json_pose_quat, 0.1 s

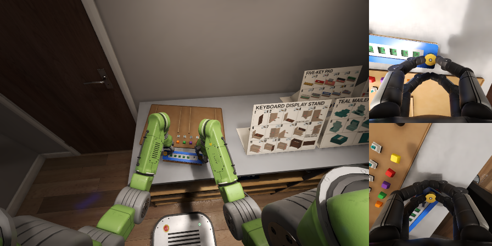R 426 -140 52, 0 0 -100, -91 -40 0, 0, tips 18 -7 143, 18 3 142, -18 17 146, -18 -17 146. L 480 64 52, 0 0 -100, 11 99 0, 16, tips 20 16 146, 18 -17 146, -18 -5 142, -18 5 142. Base. Head -6 52. Camera 108 -7 768, 61 -6 -79, -10 -100 0
{"right": {"position": [0.426, -0.140, 0.052], "rotation": [0.002, -0.838, 0.545, -0.001], "gripper": 0.000, "thumb": [0.018, -0.007, 0.143], "index": [0.018, 0.003, 0.142], "middle": [-0.018, 0.017, 0.146], "ring": [-0.018, -0.017, 0.146]}, "left": {"position": [0.480, 0.064, 0.052], "rotation": [0.002, -0.053, -0.999, 0.000], "gripper": 0.016, "thumb": [0.020, 0.016, 0.146], "index": [0.018, -0.017, 0.146], "middle": [-0.018, -0.005, 0.142], "ring": [-0.018, 0.005, 0.142]}, "base": [0.000, 0.000, 0.000], "head": [-0.096, 0.909]}

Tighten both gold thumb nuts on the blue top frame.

{"right": {"position": [0.425, -0.140, 0.053], "rotation": [0.002, -0.819, 0.574, -0.001], "thumb": [0.018, 0.000, 0.139], "index": [0.018, -0.008, 0.136], "middle": [-0.018, -0.008, 0.134], "ring": [-0.018, 0.008, 0.134]}, "left": {"position": [0.479, 0.063, 0.051], "rotation": [-0.002, -0.088, -0.996, 0.000], "gripper": 0.001, "thumb": [0.019, -0.011, 0.132], "index": [0.020, 0.020, 0.124], "middle": [-0.018, 0.019, 0.127], "ring": [-0.018, -0.019, 0.127]}, "head": [-0.097, 0.908]}
